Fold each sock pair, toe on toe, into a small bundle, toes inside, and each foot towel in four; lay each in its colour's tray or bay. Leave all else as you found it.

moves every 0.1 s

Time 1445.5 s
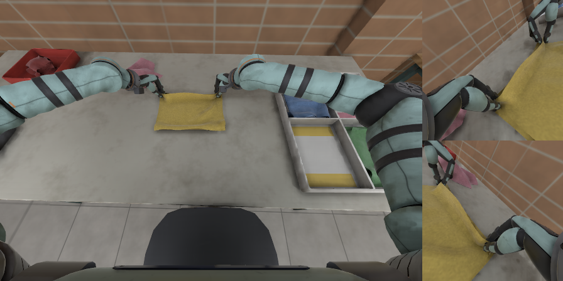C563 R505602362475597500467491594000t513533605i518543606m504543606e586552299 L448603361526597499465509407000t512463605i519454606m503463604e383549283 E500549

R500498506t500496499i500508500m499508499 L501498506t501508500i498497499m500489502
R500496506t500489499i500513499m499511500 L501496507t501514499i498492498m500489501
R501489506i500512499m500510500 L500489506t501515499i499488498m501488500
R502481505t500493500i500506500 L500481505t500508500i500492500m500492500
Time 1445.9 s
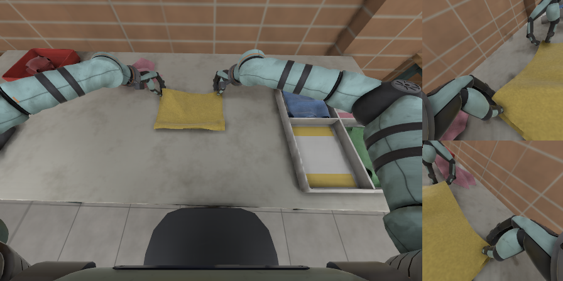C563 R505601365474597500467491594016t513525604i518555605m503554605e585551299 L448601364526597499465509407014t513475604i517447604m503449605e385548284 E500549

R502477504t500498500 L500478505i501497501
R501479504i500499501 L501481504t500499501m500499500
R500488503 L502488502
R500495500i500499500 L501495501t500499500
